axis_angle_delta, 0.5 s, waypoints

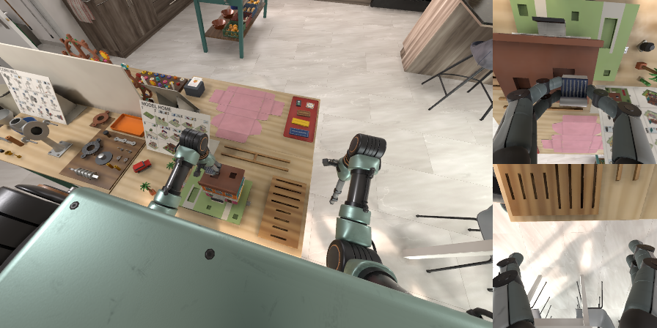R 506 -227 242, -1 0 -100, 100 4 -1, 126, tips 0 -86 139, 12 84 140, -12 85 140. L 431 285 206, 11 1 -99, -1 100 1, 32, tips 0 24 145, 12 -25 146, -12 -25 147. Base. Camera 118 15 888, 49 15 -86, 30 -96 0

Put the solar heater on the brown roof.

right position: 0.0 0.3 0.0; rotation: -0.84 0.52 -0.15 0.4; thumb: 0.0 -0.1 0.0; index: 0.0 0.0 0.0; middle: 0.0 -0.1 0.0
left position: 0.0 0.3 -0.1; rotation: -0.93 -0.07 -0.37 0.8; gripper: 1.7; thumb: 0.0 -2.2 -0.9; index: 0.0 1.6 -0.5; middle: 0.0 1.8 -0.5
base: 0.1 -2.2 0.0
